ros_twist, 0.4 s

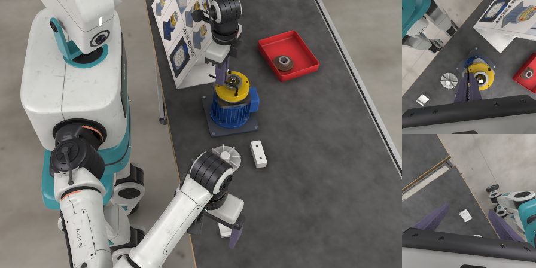R 320 -361 229, 0 0 -100, -83 55 0, 116. L 403 100 195, 0 0 -100, 52 85 0, 4. Base. Camera 256 -760 1212, 6 55 -83, 100 -9 1

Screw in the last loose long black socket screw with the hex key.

right_twist: {linear: {x: 0.000, y: 0.000, z: 0.000}, angular: {x: 0.00, y: 0.00, z: 0.00}}
right_gripper: {position: 0.116}
left_twist: {linear: {x: 0.016, y: 0.020, z: 0.000}, angular: {x: 0.01, y: 0.00, z: -0.50}}
left_gripper: {position: 0.000}
cmd_vel: {linear: {x: 0.000, y: 0.000}, angular: {z: 0.000}}
